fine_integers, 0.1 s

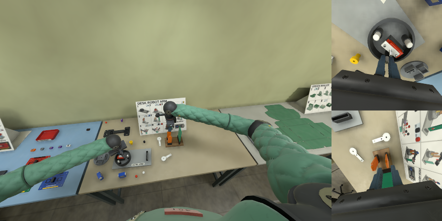R 652 -110 164, 0 0 -100, 100 -4 0, 24. L 569 267 55, 19 10 -98, -47 88 0, 11. Base. Camera 145 -10 843, 72 -10 -69, -14 -99 0
65216,-10971,16443,22599,21805,-14,2359,56896,26695,5500,-7075,28496,730,1060,0,0,0

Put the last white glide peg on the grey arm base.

65225,-10965,16436,22605,21812,-8,2359,56826,26608,5397,-7079,28509,718,2560,-4,-3,2
